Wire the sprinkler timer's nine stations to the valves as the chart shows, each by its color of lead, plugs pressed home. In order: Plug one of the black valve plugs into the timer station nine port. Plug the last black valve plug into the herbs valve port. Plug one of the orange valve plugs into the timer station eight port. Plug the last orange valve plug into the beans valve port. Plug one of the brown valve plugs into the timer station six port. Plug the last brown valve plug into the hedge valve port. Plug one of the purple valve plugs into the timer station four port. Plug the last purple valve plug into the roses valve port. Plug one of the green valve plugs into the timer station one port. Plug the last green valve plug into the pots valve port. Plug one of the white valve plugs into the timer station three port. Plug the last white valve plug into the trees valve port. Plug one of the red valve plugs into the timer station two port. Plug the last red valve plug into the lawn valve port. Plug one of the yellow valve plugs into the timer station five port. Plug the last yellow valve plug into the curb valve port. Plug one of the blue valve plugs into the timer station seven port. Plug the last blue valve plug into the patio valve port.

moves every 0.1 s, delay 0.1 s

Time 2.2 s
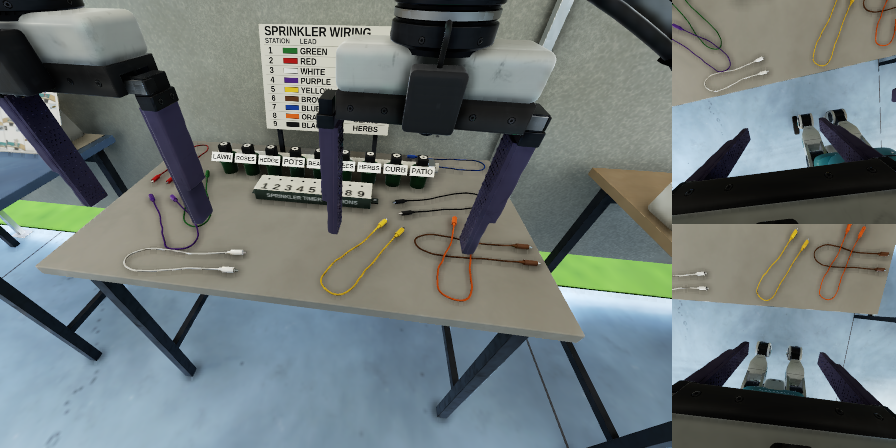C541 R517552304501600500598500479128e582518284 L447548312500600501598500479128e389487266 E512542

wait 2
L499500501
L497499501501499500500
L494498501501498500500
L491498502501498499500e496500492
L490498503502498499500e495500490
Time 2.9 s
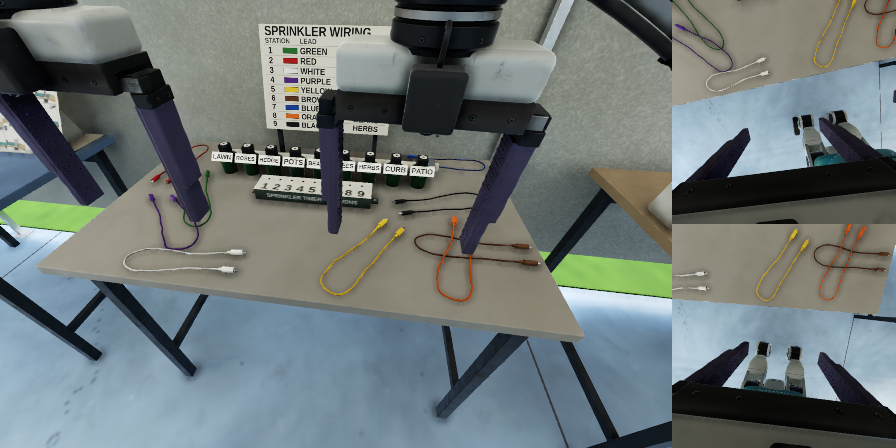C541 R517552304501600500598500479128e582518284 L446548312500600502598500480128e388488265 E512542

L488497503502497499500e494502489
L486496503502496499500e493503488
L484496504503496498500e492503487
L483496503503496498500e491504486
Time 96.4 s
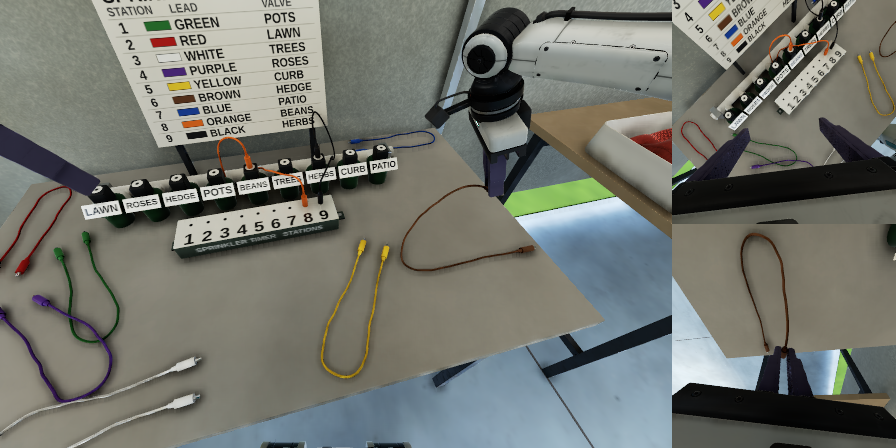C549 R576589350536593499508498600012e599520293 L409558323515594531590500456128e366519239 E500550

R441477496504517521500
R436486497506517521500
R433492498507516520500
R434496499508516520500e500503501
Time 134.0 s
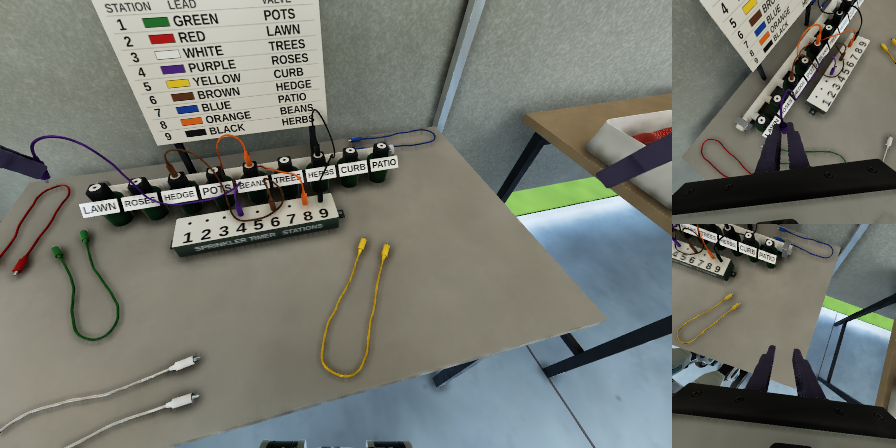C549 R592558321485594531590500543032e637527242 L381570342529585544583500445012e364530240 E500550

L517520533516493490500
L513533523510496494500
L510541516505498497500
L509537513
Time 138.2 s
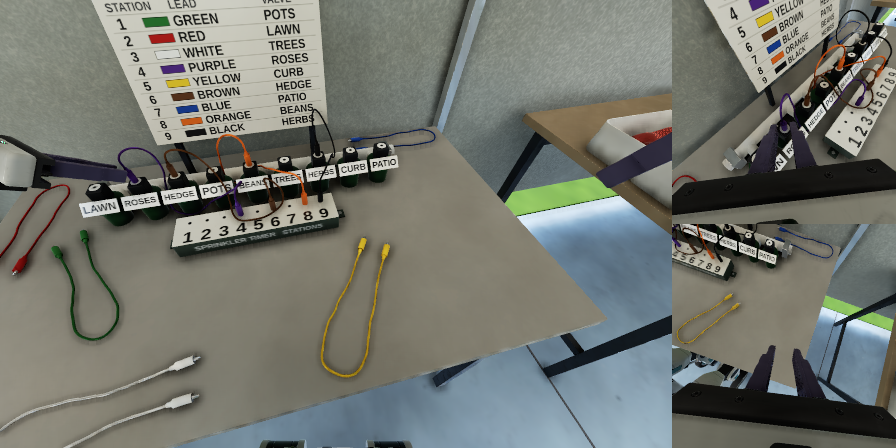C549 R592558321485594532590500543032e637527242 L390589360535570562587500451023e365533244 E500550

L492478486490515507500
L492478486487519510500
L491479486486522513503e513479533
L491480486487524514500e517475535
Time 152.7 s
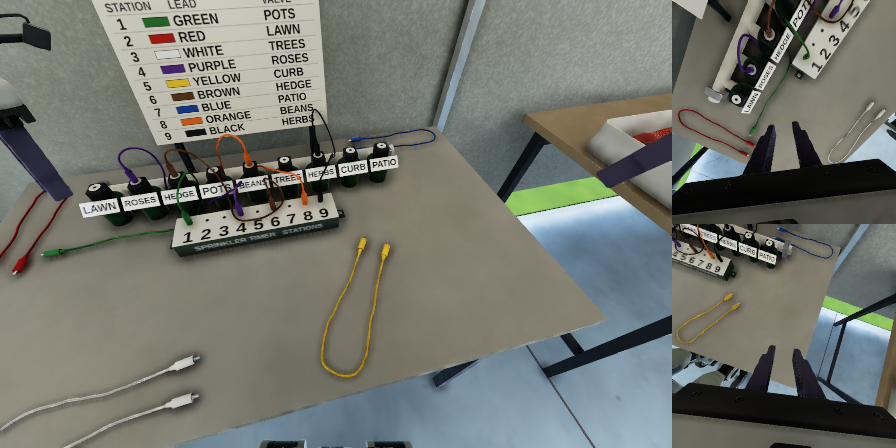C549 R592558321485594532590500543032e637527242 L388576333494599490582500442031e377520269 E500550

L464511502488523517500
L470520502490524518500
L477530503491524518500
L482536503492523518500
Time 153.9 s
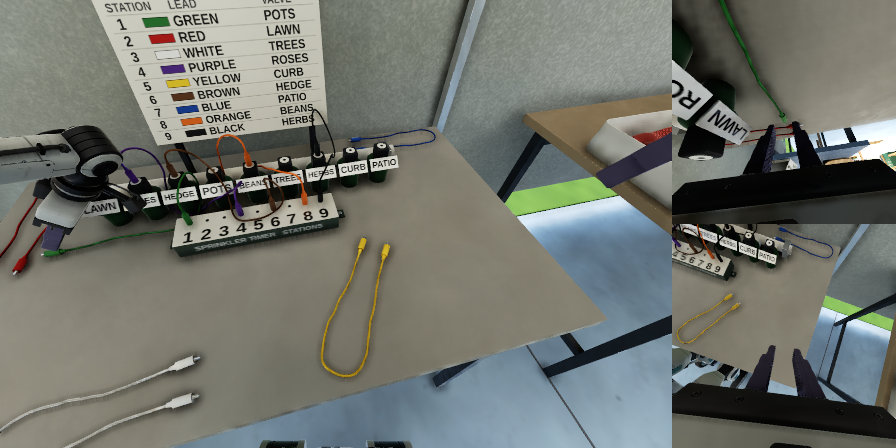C549 R592558321485594532590500543032e637527242 L359610335430571491513500401031e381532277 E500550

L499503500500500500500
hold
hold
L495506499500500500497
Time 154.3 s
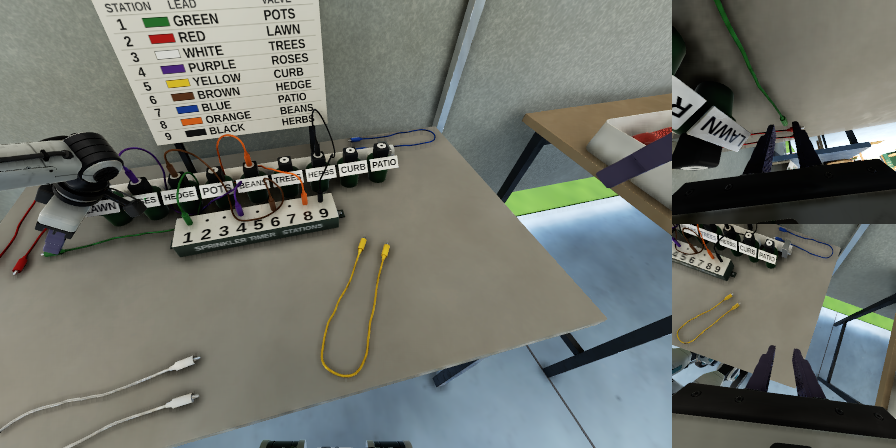C549 R592558321485594532590500543032e637527242 L358613335430571491513500401031e381533277 E500550

L490512499500500500495
L486515499500500500505
L486515499
L489512498
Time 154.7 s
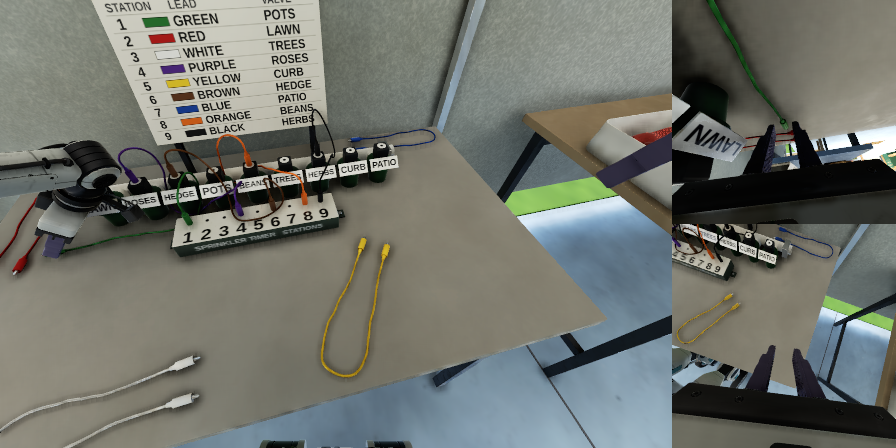C549 R592558321485594532590500543032e637527242 L354617335430571491513500401031e381535277 E500550

L493507499
L497503500
L498502500500500500474
hold
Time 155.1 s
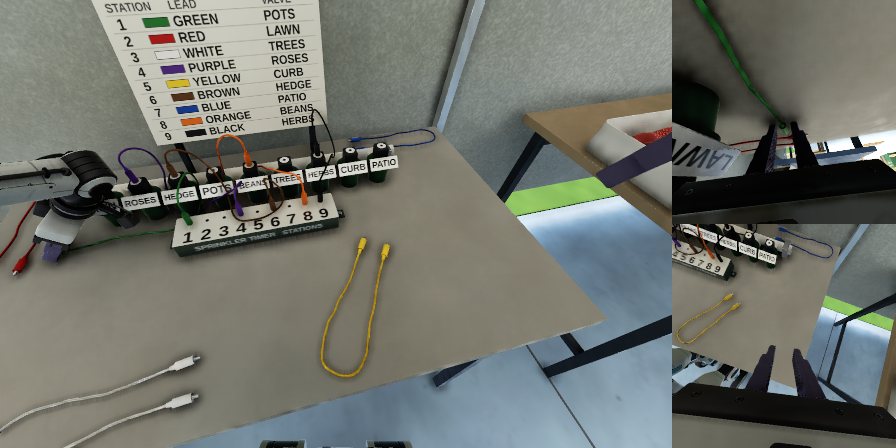C549 R592558321485594532590500543032e637527242 L351621335430571491513500401026e380536277 E500550

hold
hold
hold
hold
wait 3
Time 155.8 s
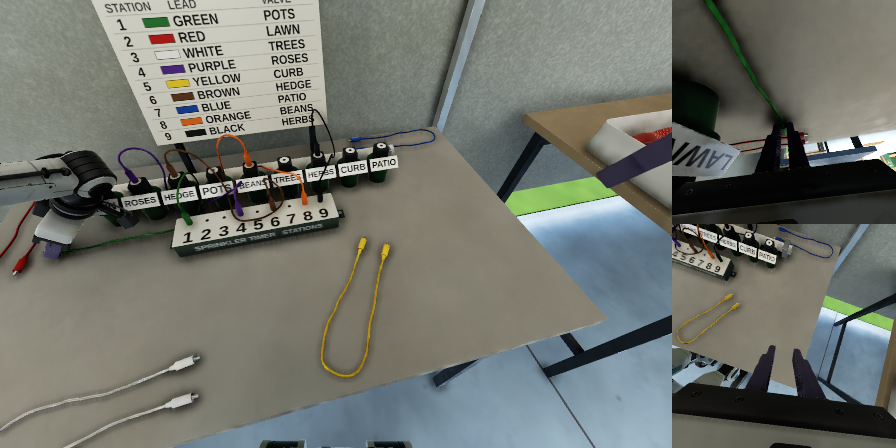C549 R592558321485594532590500543032e637527242 L351621335430571491513500401012e381536277 E500550

hold
L500497499
L501491500500499499500
L506478503501497495500e498488497
L512467505502494490500e497483496
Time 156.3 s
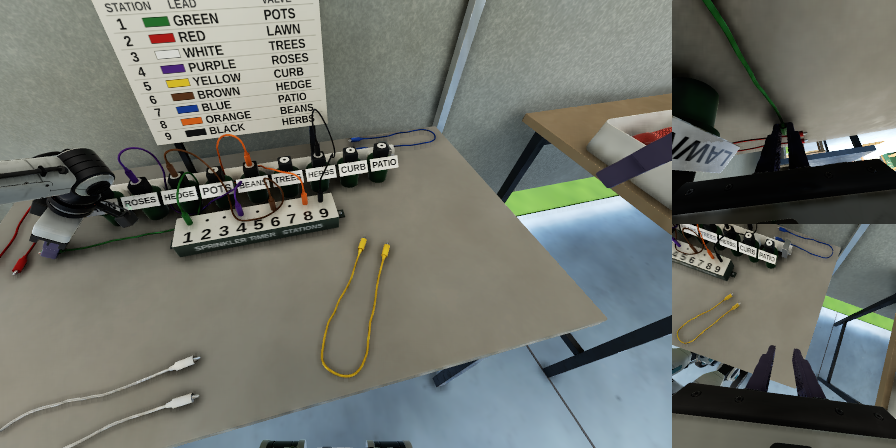C549 R592558321485594531590500543032e637527242 L351619334431572491513500401012e380536276 E500550

L516456506504490484500e495480492
L517448507505487479500e495480490
L517443507507486477500e496481492
L516442505508485477500e497481491
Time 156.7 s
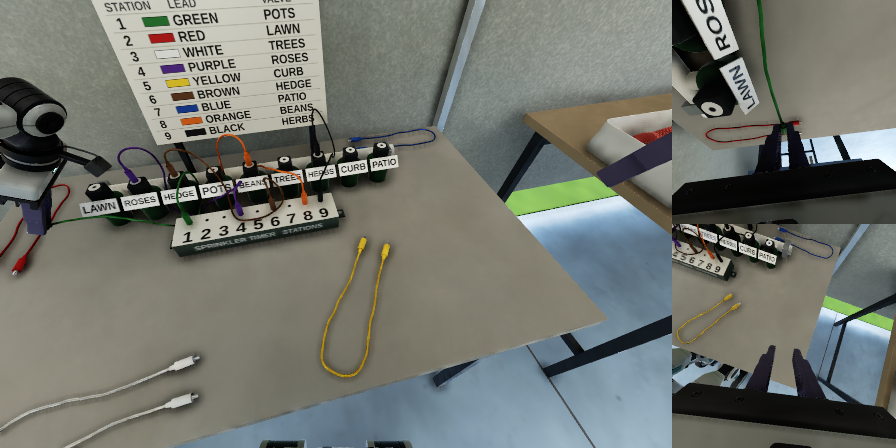C549 R592558321485594532590500543032e637527242 L357600337451586487527501404012e378527273 E500550

L518443505509484476500e499483493
L522447506511485477500e498486493
L532460511513485478500e496493492
L542474517514485478500e495498491
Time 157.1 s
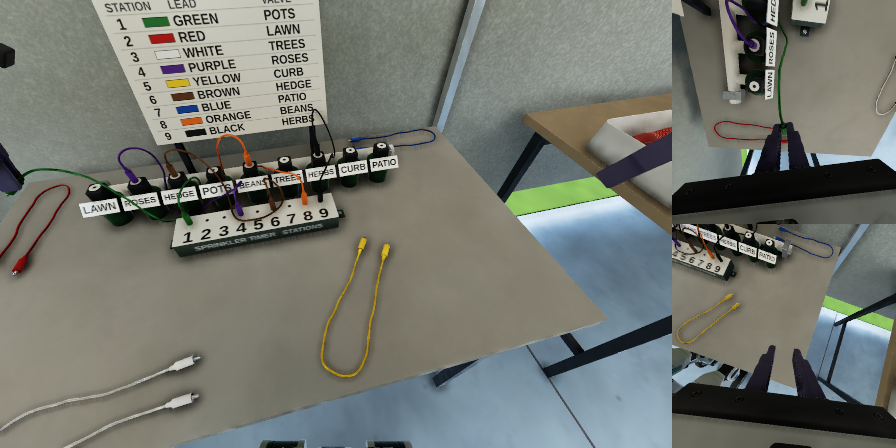C549 R592558321485594531590500543032e637527242 L365575340487599494549501413012e377520269 E500550

L552486523515485479500e492505487
L560494526517484480500e488511483
L563500525518484480500e486513478
L563502525519485481500
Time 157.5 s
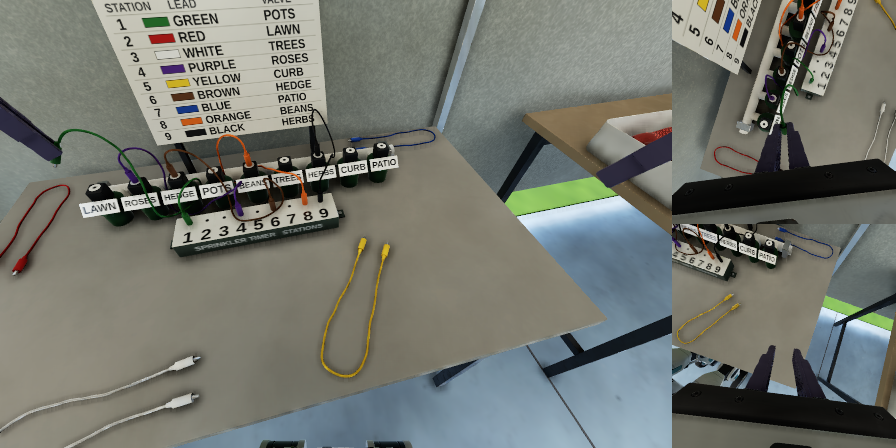C549 R592558321485594532590500543032e637527242 L387568349517597518568502427011e373521264 E500550

L562504525520485483500
L560508524521486484500
L551517521518489487500
L540527518514492491500
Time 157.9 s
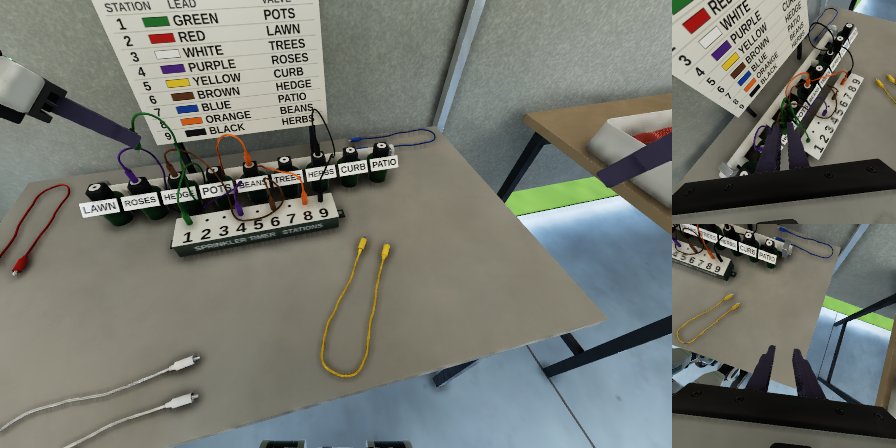C549 R592558321485594531590500543032e637527242 L414569359532580550584501445011e369527256 E500550

L527536514509495494500
L517539512e503505508
L511534512
L508523514501500500500
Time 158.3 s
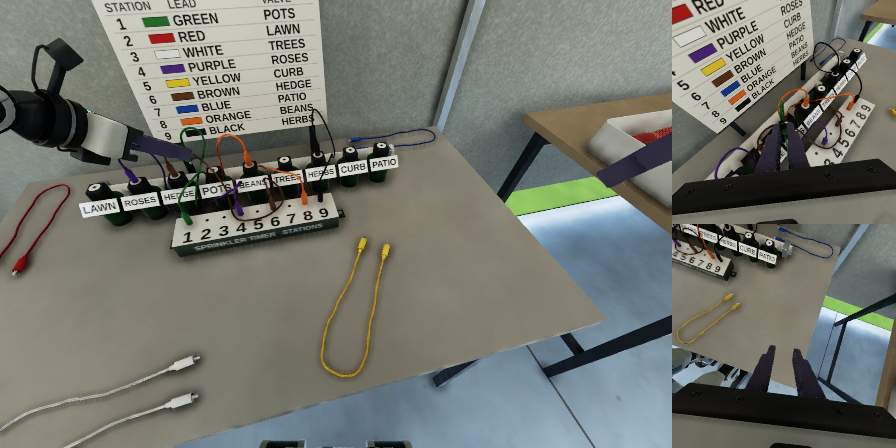C549 R592558321485594532590500543032e637527242 L427583366534569563588499453011e369532257 E500550

L506514513
L505505512
L504501510
L503501507
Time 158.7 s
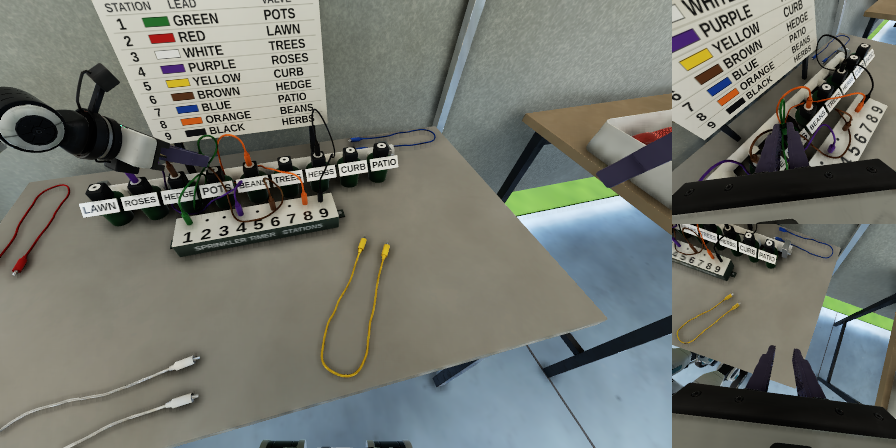C549 R592558321485594532590500543032e637527242 L429589371535569564588500453011e372533263 E500550

L502501503
hold
hold
hold
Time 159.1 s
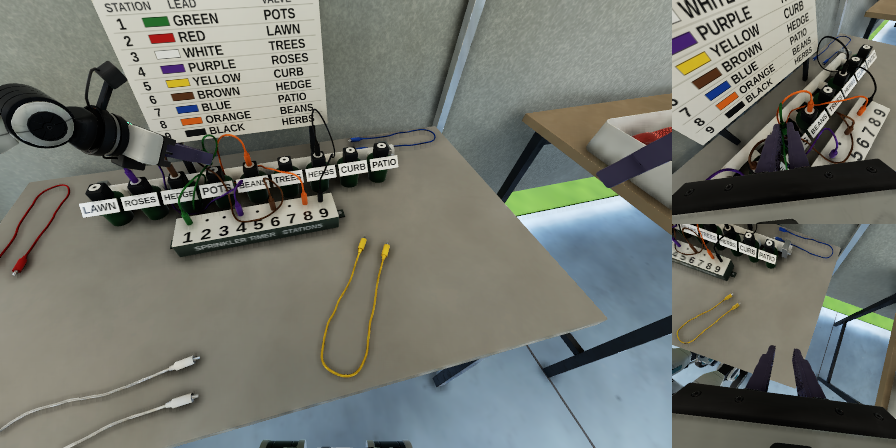C549 R592558321485594532590500543032e637527242 L431589374534569564588500453011e373533265 E500550

L501503498
L502505497
L502507498
L501508499
L500509499
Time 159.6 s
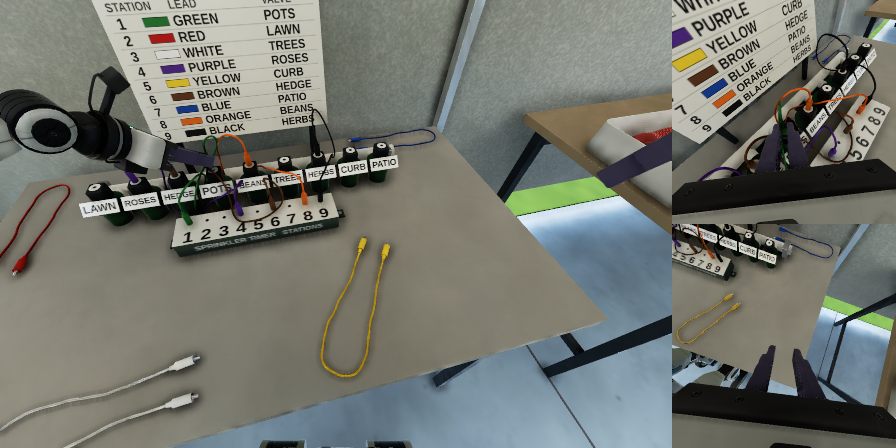C549 R592558321485594532590500543032e637527242 L431591373534569564588500453011e373533265 E500550

L500511499
L500512499
L500513499
L500513499
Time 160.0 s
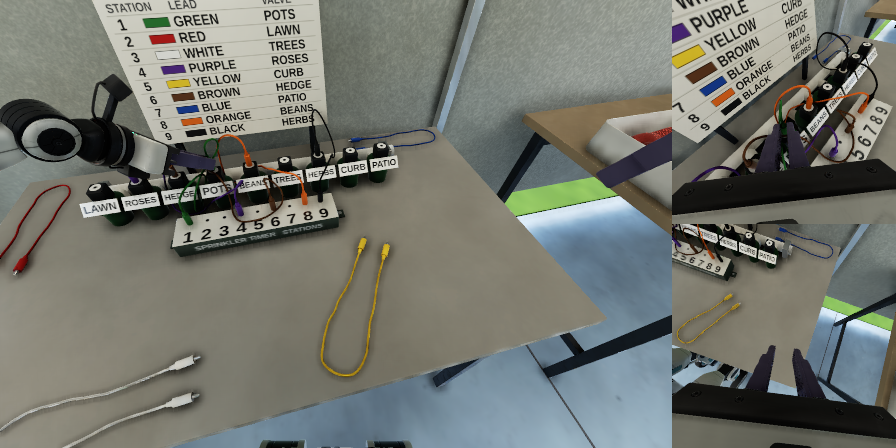C549 R592558321485594532590500543032e637527242 L431593373535567565588500453012e372534265 E500550

hold
L500507499
L500504499
L500502499
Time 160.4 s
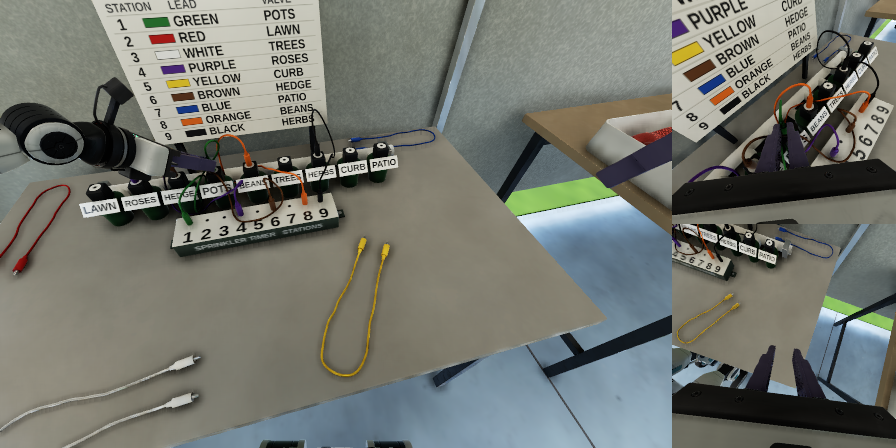C549 R592558321485594532590500543032e637527242 L431594373535567565588500453012e372534265 E500550

L501499499
hold
hold
hold
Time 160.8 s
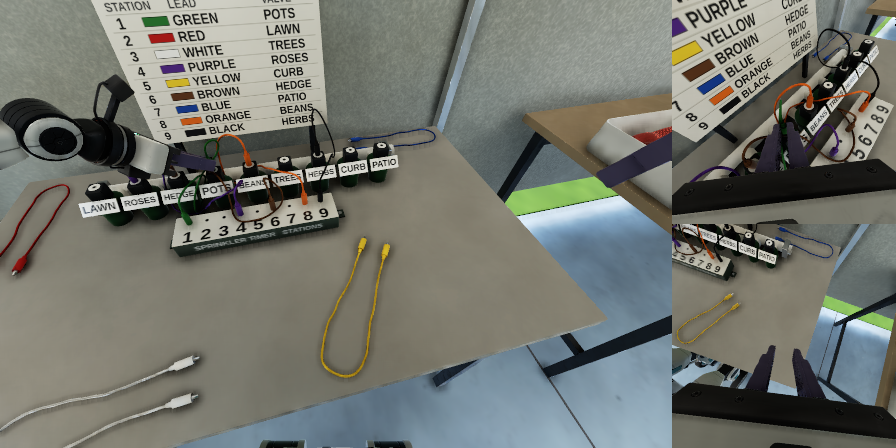C549 R592558321485594531590500543032e637527242 L431593373534569564588500453012e373534265 E500550

L500499499500500500514
L500499499500500500512
hold
hold
hold
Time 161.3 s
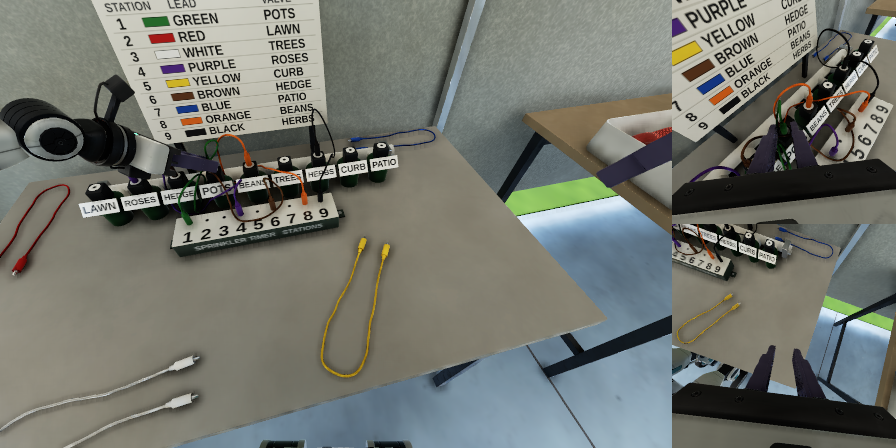C549 R592558321485594532590500543032e637527242 L431593373534569564588500453025e373534265 E500550

hold
L500498499
L499495497
L496490493499499500500
L494485489498497501500
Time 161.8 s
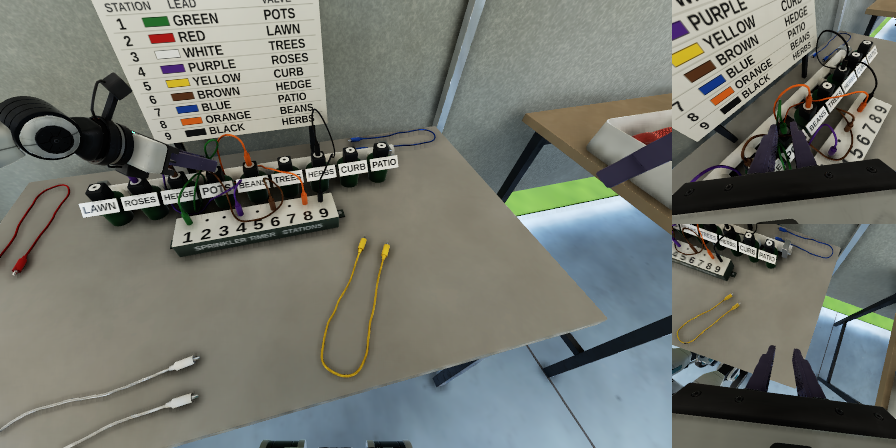C549 R592558321485594532590500543032e637527242 L431592372534569564588500453024e372534264 E500550

L493479485495493502500
L491474483492488503500
L490472480489482503505
L491473477485477504500e508478511
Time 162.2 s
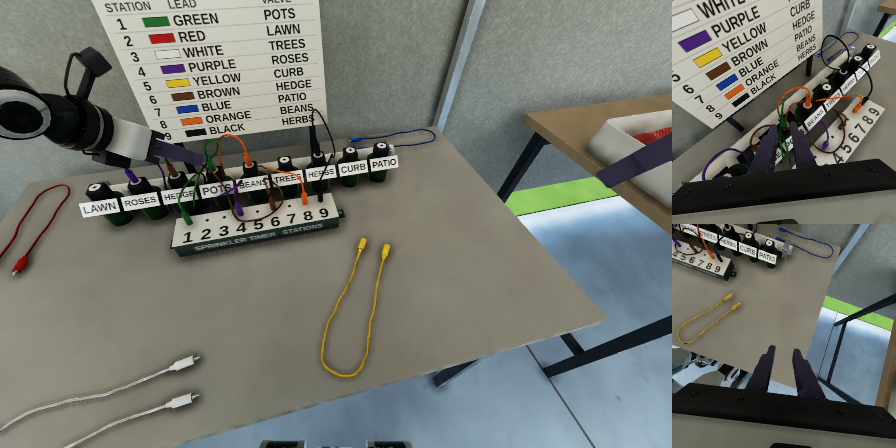C549 R592558321485594532590500543032e637527242 L428583366525574562593499463024e371530261 E500550

L493478474483475503507e512475516
L496487469483474502500
L499498464482474501500
L501504461482474499500
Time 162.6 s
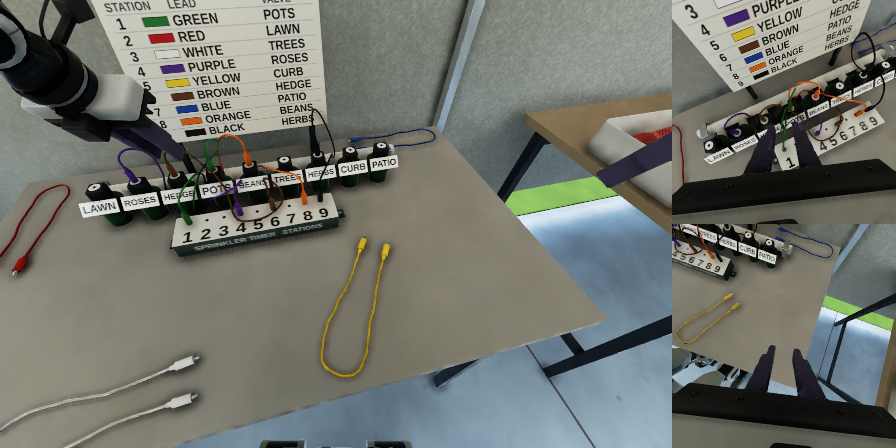C549 R592558321485594531590500543032e637527242 L425574354502587549600499499031e374521266 E500550

L502507460483474497500
L503508460483474495500
L503508461483474493505e502496502
L503508461484475492500e497500496
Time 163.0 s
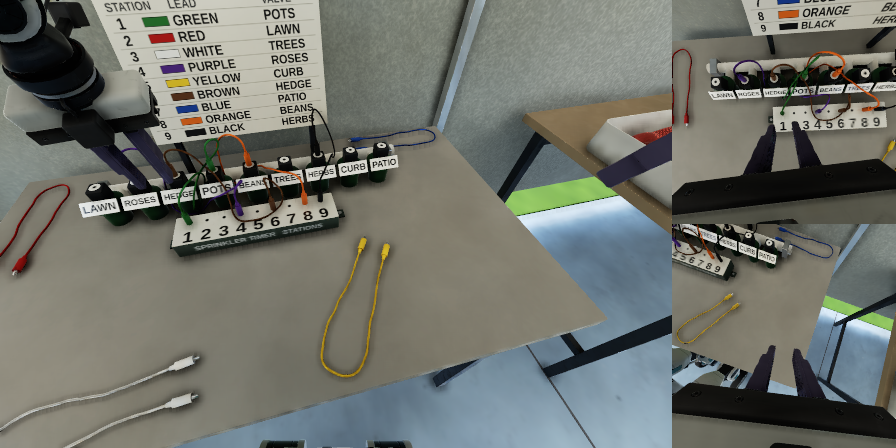C549 R592558321485594532590500543032e637527242 L425576337492597524593499538031e378518270 E500550

L502508461486475491500e493503490
L502509461486474489500
L503509462487474487497
L503510463489475487500
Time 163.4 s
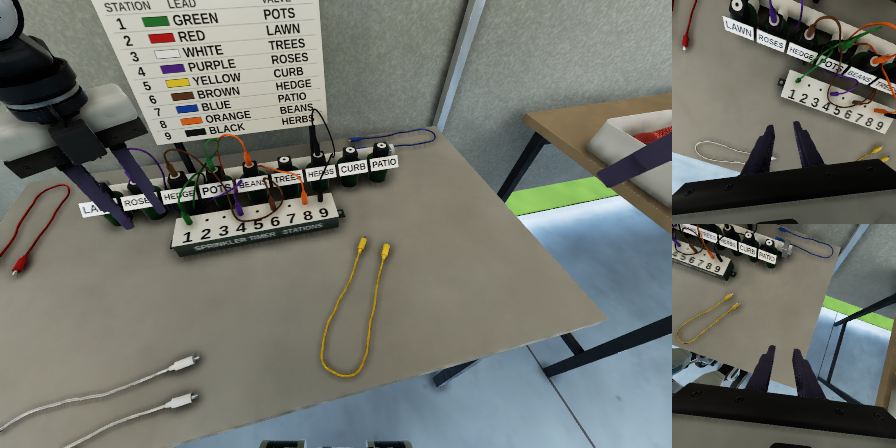C549 R592558321485594531590500543032e637527242 L427579319501600500571499571036e375520265 E500550

L503511464491475486500
L502513464492475485507
L501514464493475484500
L500514466495475483500
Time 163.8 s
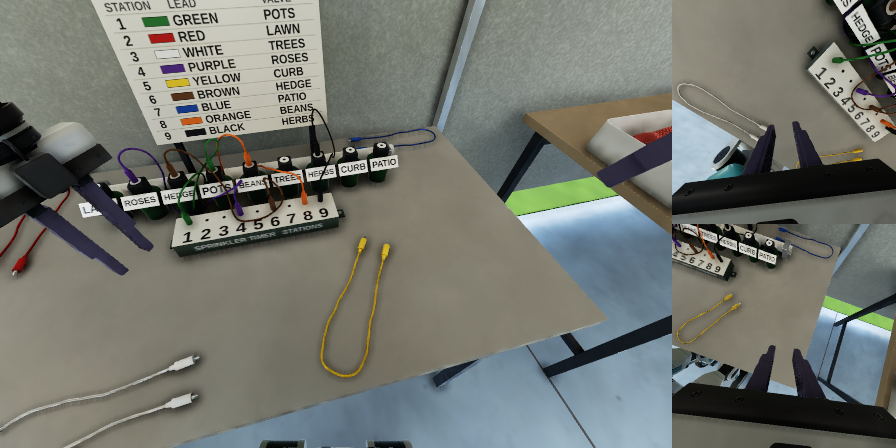C549 R592558321485594532590500543032e637527242 L428584305521597491543499590032e367528250 E500550

L500514467497475483500
L501515466498475483500
L501518467500475484500e512527420
L500522470501476484500e522525418
